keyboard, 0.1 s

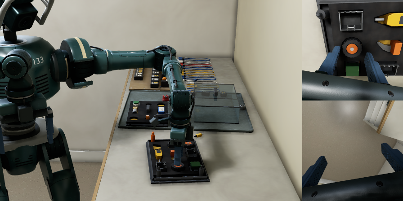R -314 503 975, 0 100 0, 89 0 46, 110. L 94 713 1277, 0 100 0, 18 1 98, 50. Base. Camera 772, 0 37 93, 100 0 0

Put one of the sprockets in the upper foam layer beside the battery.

L> d7 r6 w5 q1
